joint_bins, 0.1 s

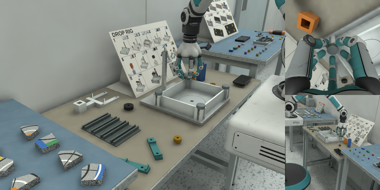R joints 34 39 95 0 46 -129, 533 -316 78, 0 0 -100, -9 100 0, 40, tips 0 -27 146, 25 -9 146, 17 23 146, -17 22 146, -25 -8 146. Torso joints 626. Base. Camera 36 642 471, 56 -71 -42, -79 -62 0

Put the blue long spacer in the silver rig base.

128 128 128 128 128 128 97 128 125 129 131 127 128 130 131 128 126 131 128 125 127 129 128 128 128 128
